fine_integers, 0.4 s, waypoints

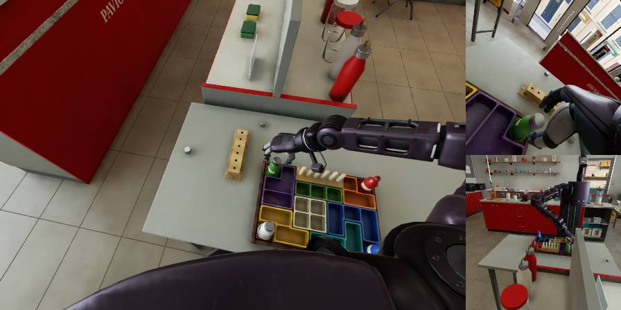R 396 -192 119, 0 -1 -100, 49 87 0, 44, tips 13 11 105, 20 68 105, 5 68 105, -8 34 55, -18 32 50. Base. Camera 115 -13 699, 48 -7 -88, -15 -99 0
39553,-19201,11880,7946,30375,-74,4438,1289,1074,10454,1983,6779,10534,521,6766,10549,-828,3381,5539,-1799,3231,4970,0,0,0

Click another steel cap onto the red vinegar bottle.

41901,-14460,15177,8779,30143,-49,4464,1300,1027,10448,1982,6813,10515,525,6775,10546,-832,3371,5542,-1777,3234,4975,-8,-19,-1
